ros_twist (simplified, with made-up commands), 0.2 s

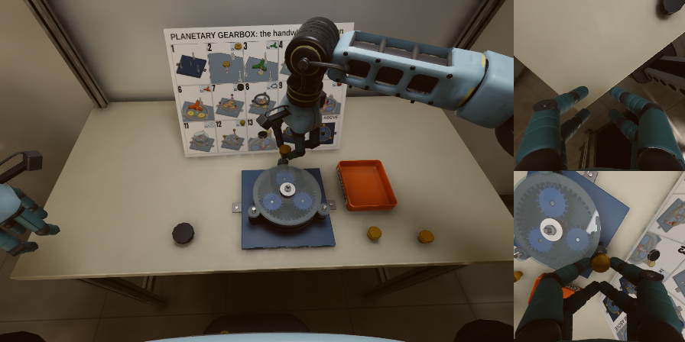R 478 -88 115, 0 1 -100, 86 50 1, 20, tips 18 -16 131, 19 20 132, -19 6 127, -19 -6 127. L 289 371 134, 0 0 -100, -65 -76 0, 28, tips 19 22 131, 19 -23 131, -19 -22 131, -19 21 131. Base. Head -1 56. Camera 124 0 538, 56 -1 -83, -2 -100 0

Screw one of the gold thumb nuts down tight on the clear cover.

right_twist: {linear: {x: 0.002, y: -0.002, z: -0.024}, angular: {x: 0.00, y: 0.00, z: 0.00}}
right_gripper: {position: 0.006}
right_thumb: {thumb_x: 0.000, thumb_y: 0.000, thumb_z: 0.000}
right_index: {index_x: 0.000, index_y: 0.000, index_z: 0.000}
right_middle: {middle_x: 0.000, middle_y: 0.000, middle_z: 0.000}
right_ring: {ring_x: 0.000, ring_y: 0.000, ring_z: 0.000}
left_twist: {linear: {x: 0.000, y: 0.000, z: 0.000}, angular: {x: 0.00, y: 0.00, z: 0.00}}
left_gripper: {position: 0.028}
left_thumb: {thumb_x: 0.000, thumb_y: 0.000, thumb_z: 0.000}
left_index: {index_x: 0.000, index_y: 0.000, index_z: 0.000}
left_middle: {middle_x: 0.000, middle_y: 0.000, middle_z: 0.000}
left_ring: {ring_x: 0.000, ring_y: 0.000, ring_z: 0.000}
cmd_vel: {linear: {x: 0.000, y: 0.000}, angular: {z: 0.00}}
head: {pan: 0.00, tilt: 0.00}
